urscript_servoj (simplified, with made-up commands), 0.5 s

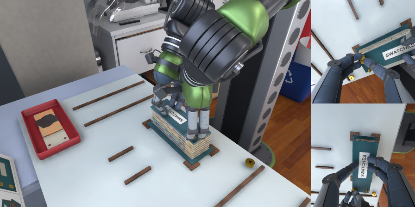R joints -46 15 59 -33 -44 -126, 462 117 98, 0 0 -100, -98 -18 0, 20, tips 0 -19 146, 12 18 147, -12 17 146. L joints 7 12 64 30 -101 50, 480 219 102, 1 1 -100, -53 -85 -2, 2, tips 0 9 144, 12 -10 146, -12 -10 146. Torso joints 815. Base. Camera 749 465 446, -46 -66 -60, -81 59 -3
right: servoj([-0.8076, 0.2543, 1.0333, -0.5738, -0.7725, -2.2025])
right: rq_move(214)
right: set_thumb([0.000, -0.019, 0.146])
right: set_index([0.012, 0.018, 0.147])
right: set_middle([-0.012, 0.017, 0.146])
left: servoj([0.1265, 0.2090, 1.1121, 0.5227, -1.7610, 0.8714])
left: rq_move(250)
left: set_thumb([0.000, 0.009, 0.144])
left: set_index([0.012, -0.010, 0.146])
left: set_middle([-0.012, -0.010, 0.146])
set_torso([0.815])
set_base([0.000, 0.000, 0.0000])

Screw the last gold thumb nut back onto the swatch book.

right: set_index([0.012, 0.018, 0.146])
right: set_middle([-0.012, 0.017, 0.147])
left: servoj([0.1268, 0.2116, 1.0991, 0.5214, -1.7516, 0.8659])
left: rq_move(255)
left: set_thumb([0.000, 0.007, 0.143])
left: set_index([0.012, -0.007, 0.145])
left: set_middle([-0.012, -0.007, 0.145])
set_base([0.000, 0.000, 0.0004])
